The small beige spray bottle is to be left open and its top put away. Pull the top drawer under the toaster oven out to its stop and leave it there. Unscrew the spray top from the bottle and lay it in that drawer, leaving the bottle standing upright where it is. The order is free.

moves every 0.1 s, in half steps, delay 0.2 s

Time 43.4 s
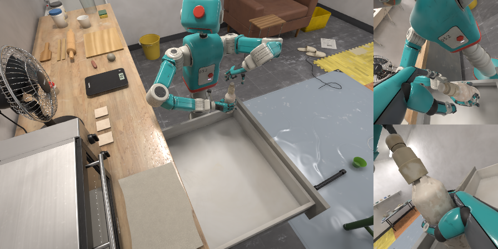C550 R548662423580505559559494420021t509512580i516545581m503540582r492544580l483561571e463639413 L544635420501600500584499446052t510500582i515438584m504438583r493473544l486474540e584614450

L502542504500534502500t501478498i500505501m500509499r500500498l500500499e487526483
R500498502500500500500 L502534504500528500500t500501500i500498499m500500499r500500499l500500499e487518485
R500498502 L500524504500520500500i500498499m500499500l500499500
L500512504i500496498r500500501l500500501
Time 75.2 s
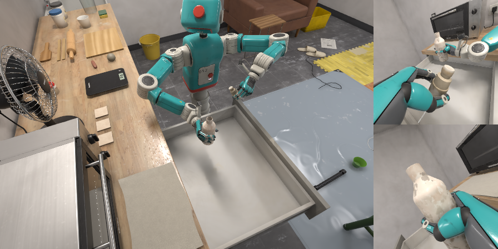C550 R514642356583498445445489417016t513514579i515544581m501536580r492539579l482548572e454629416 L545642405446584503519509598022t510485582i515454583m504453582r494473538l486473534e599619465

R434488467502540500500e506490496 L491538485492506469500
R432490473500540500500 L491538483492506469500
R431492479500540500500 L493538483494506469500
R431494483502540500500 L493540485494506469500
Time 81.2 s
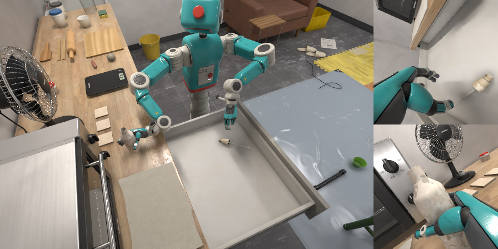C550 R440649361459505409409493540056t510498583i513565583m503563583r492560580l482563571e444631424 L540658391522597490540500592042t510495582i515443583m504443582r493473544l486474539e580616446

L498444504e490472505
L500470504
L502490504
hold
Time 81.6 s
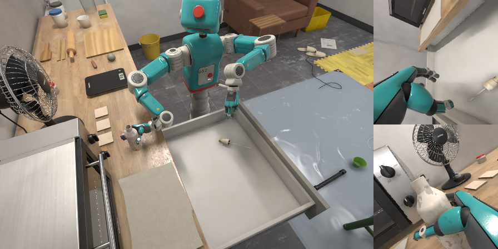C550 R440649363459505409409493540063t510495582i513567583m503567583r492567580l481565570e443631424 L539646391522597490540500592042t510495582i515443583m504443582r493473544l486474539e578609448

Rl500502499
hold
R500500504
hold
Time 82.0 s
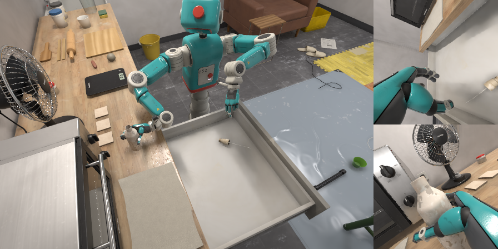C550 R441649363459505409409493540063t510494582i513567583m503567583r492568580l481566569e443631424 L540646391522597490540500592042t510495582i515443583m504443582r493473544l486474539e578609448

hold
hold
Rt500505500i500496500m500495500r500495500l500496502
Ri500496500
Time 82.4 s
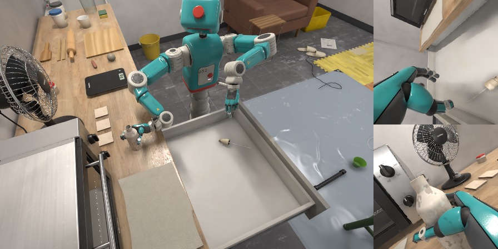C550 R440650363459505409409493540063t510494582i513567583m503567583r492568580l481567569e443631424 L540646391522597490540500592042t510495582i515443583m504443582r493473544l486474539e578609448

Rt500505500i500497500r500495500l500496502
Rt500505500i501500499m500495500r500495500l500496502
Rt500506500i501506498m500495500r500495500l501496502
Rt500501500m500495500r500495500l501495501
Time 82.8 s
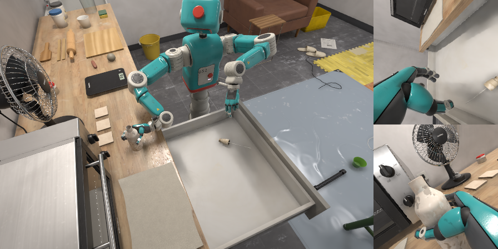C550 R440650363459505409409493540052t510500582i513561584m503562583r492562580l481562571e443631424 L540646391522597490540500592042t510495582i515443583m504443582r493473544l486474539e578609448

Rm500495500r500495500l500495501
Ri500504499m500495500r500495500l500495500
Rm500495500r500495500l500496500
Ri500503499m500495500r500495500l500496500
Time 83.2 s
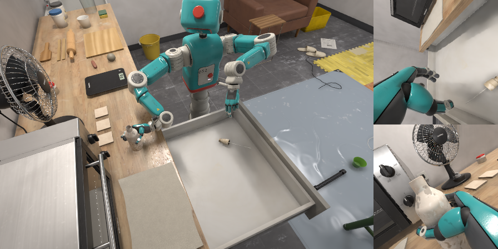C550 R440650363459505409409493540049t510501582i514565584m503555583r492555580l482555572e443631424 L540646391522597490539500592042t510495582i515443583m504443582r493473544l486474539e578609448

Rm500495500r500495500l500496500
Rm500495500r500495500l500496500
Ri500502499m500495500r500495500l500501500
Rm500495500r500495500
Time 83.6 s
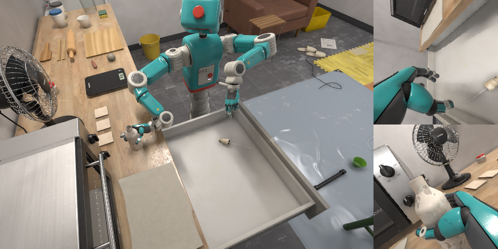C550 R440650363459505409409493540048t510501582i514566583m503550583r492550580l482552572e443631424 L540646391522597490540500592042t510495582i515443583m504443582r493473544l486474539e578609448

R502496500m500495500r500499500
R497488490m500494500
R490484477t500502500m500498499r500503500l500501500
R485486467t501510501i500499500r500504500
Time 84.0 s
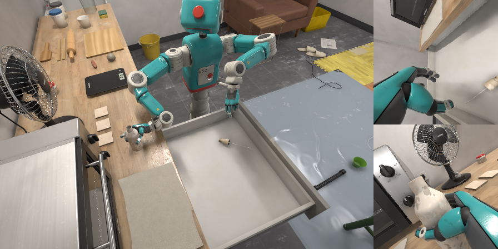C550 R440649362459505409409493540046t510500582i514566583m503544583r492547580l482553572e443631424 L540646391522597490540500592042t510495582i515443583m504443582r493473544l486474539e578609448

R483492459t501517499i500494501m500498498r500503500
R481496456t501520498i500491501m500496498r500501500
R483498459m500494498r500498500l500499500
R486500469i500491501m500492498l500498500
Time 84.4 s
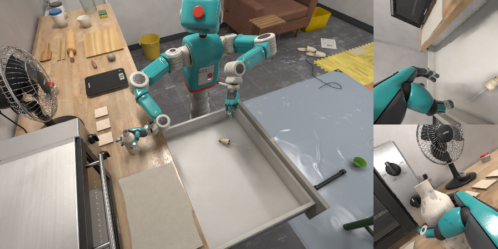C550 R436648353459505409409493540036t510507582i514563584m503543582r492551580l482554572e447631421 L540646391522597490540500592042t510495582i515443583m504443582r493473544l486474539e578609448

R491504481i500493500m500493498r500497499
R495508490t500514499r500497499l500498500
R497512492
Rt497515498i499494500m500496498r500499500
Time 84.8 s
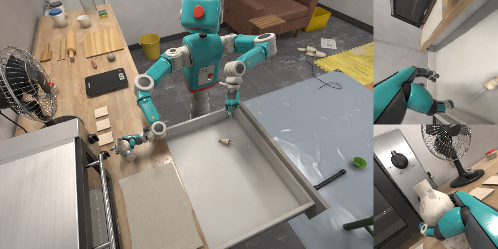C550 R434648347459505409409493540034t512507581i515562584m502540582r492547580l482552572e451632418 L540646391522597490539500592042t510495582i515443583m504443582r493473544l486474539e578609448

R498508498
Rt494516498m500497499r500501500
hold
Rt492515498l501499500
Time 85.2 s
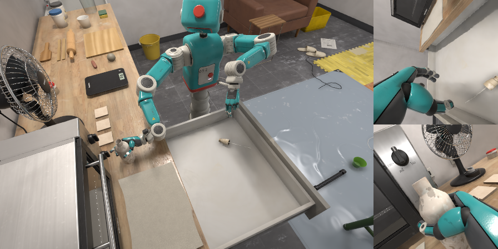C550 R434649347459505409409493540033t514508581i515562584m502540582r492547580l482552572e452632417 L540646391522597490540500592042t510495582i515443583m504443582r493473544l486474539e578609448

Rt493513499i498496500
Rt493503501i499505498m500505500r500503501
Rt495486500i499516493m500523500r500510501l500503500
R498506502t498474493i500522488m500536495r500528496l497517495
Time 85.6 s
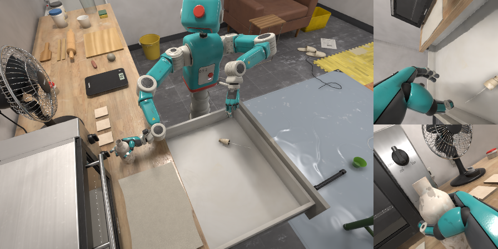C550 R434649347459505409409493540034t513507582i515562584m502540582r492547580l483552572e452632417 L540646391522597490540500592042t510495582i515443583m504443582r493473544l486474539e578610448

R500502504500500500500t501472488i500520488m500539490r500533491l495526487
Rt501482490i500513490r500529489l497523486
Rt500490492l499516487
Ri500504496m500507496r500507495
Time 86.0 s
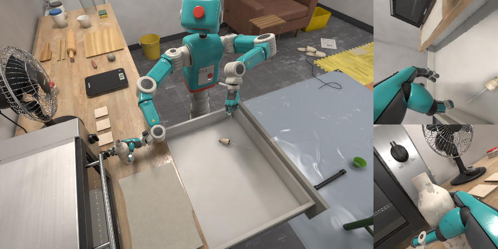C550 R433650346459506409409493540064t511480574i514584574m502581575r491581573l479575562e452632417 L539646391522597490539500592042t510495582i515443583m504443582r493473544l486474539e578609448

Ri500503497l500504496
Ri500503496
Ri500502497l500501499
Ri500503497
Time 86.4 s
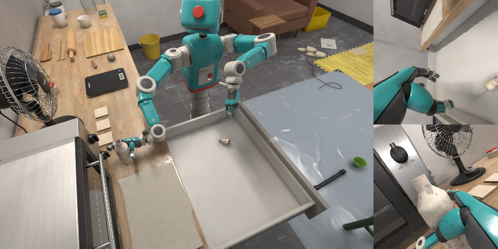C550 R434650346459505409409493540064t510475570i514586573m502588571r491588569l479583555e452632417 L540646391522597490539500592042t510495582i515443583m504443582r493473544l486474539e578609448

hold
hold
hold
Ri500502497
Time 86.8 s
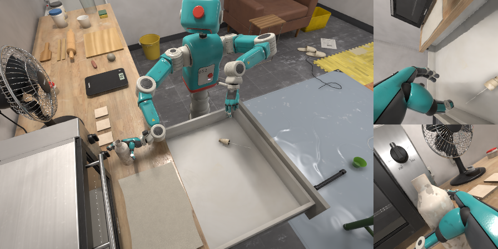C550 R434650346459505409409493540064t510475570i514587572m502588571r491588569l479583554e452632417 L540646391522597490540500592042t510495582i515443583m504443582r493473544l486474539e578609448

Ri500501498
Ri500501498
Ri500501498
Ri500502498
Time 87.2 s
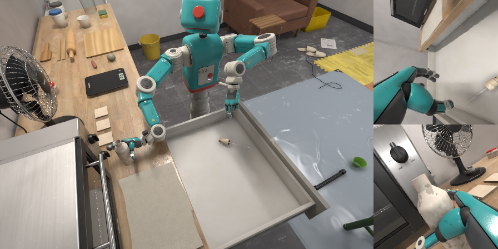C550 R434650346459505409409493540064t510475570i514587572m502588571r491588569l479583554e452632417 L540646391522597490540500592042t510495582i515443583m504443582r493473544l486474539e578609448

hold
hold
hold
hold
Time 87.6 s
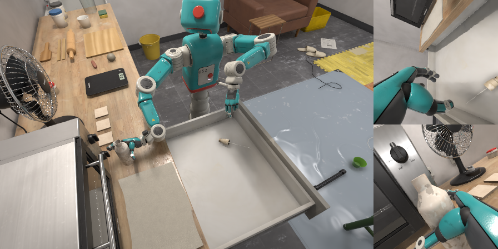C550 R434650346459505409409493540064t510475570i514586573m502588571r491588569l479583554e452632417 L540646391522597490540500592042t510495582i515443583m504443582r493473544l486474539e578609448

hold
hold
Ri500502498
hold
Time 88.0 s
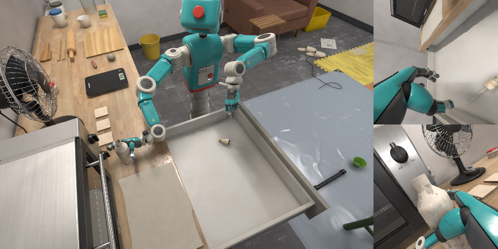C550 R434650346459505409409493540064t510475570i514587572m502588571r491588569l479583554e452632417 L540646391522597490540500592042t510495582i515443583m504443582r493473544l486474539e578609448

hold
Ri500502497
hold
R507496517
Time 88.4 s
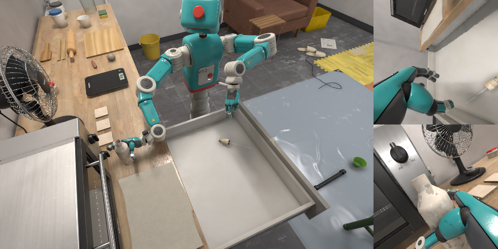C550 R434650346459505409409493540064t510475570i513586572m502588571r491588569l479583554e452632417 L540646391522597490540500592042t510495582i515443583m504443582r493473544l486474539e578609448

R515494533
R522494550i501501498
R525494560i501501498
R527492564i500501498
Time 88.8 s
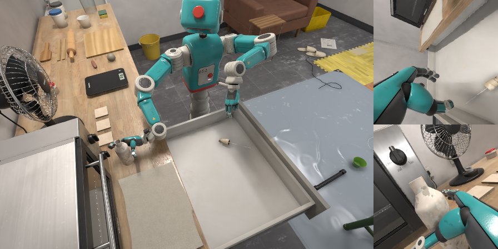C550 R436649352459506409409493540064t510475570i513587572m502588571r491588569l479583554e448631420 L540646391522597490540500592042t510495582i515443583m504443582r493473544l486474539e579609448

R527494564i500502498
R526494556
R522496548
R516496531
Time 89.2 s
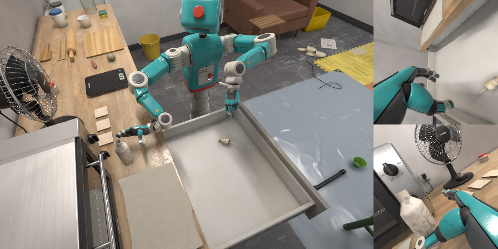C550 R441648363460505409409493540064t510475570i514586573m502588571r491588569l479583554e442631425 L540646391522597490539500592042t510495582i515443583m504443582r493473544l486474539e578609448

R507496517
R502498506
hold
Ri500502498
